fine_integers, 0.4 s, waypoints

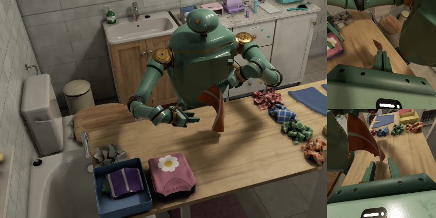R 529 -203 228, -22 87 -45, 97 24 0, 36. L 428 -41 304, -50 -59 -63, -73 68 -5, 2. Base. Camera 1690 -587 1243, -77 16 -62, 26 96 -7
52883,-20265,22845,-13183,-16900,-8109,3577,42805,-4096,30403,8932,-21184,4930,227,0,0,0

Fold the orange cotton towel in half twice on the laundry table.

52540,-19223,22977,-12958,-16974,-8094,3577,42803,-4097,30407,8924,-21185,4927,415,15,-1,0
